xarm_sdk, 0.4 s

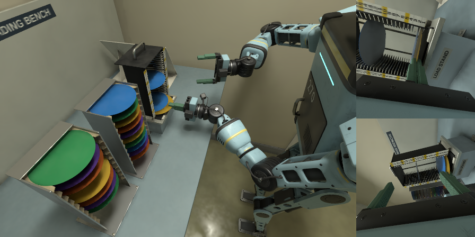R 505 -141 260, 93 37 0, 0 -1 -100, 110. L 606 -23 129, 100 0 0, 0 0 -100, 0. Base. Camera 361 543 694, 24 -64 -73, -95 -31 -4
right.set_servo_cartesian([504.9, -141.4, 260.3, -90.1, -0.3, -68.3])
right.set_gripper_position(850)
left.set_servo_cartesian([606.1, -22.7, 128.6, -89.9, 0.0, -90.3])
left.set_gripper_position(0)
base.move(0.0, 0.0, 0.0)

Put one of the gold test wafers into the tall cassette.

right.set_servo_cartesian([504.7, -141.3, 260.0, -90.1, -0.3, -68.3])
left.set_servo_cartesian([612.7, -23.3, 128.3, -90.0, 0.0, -90.3])
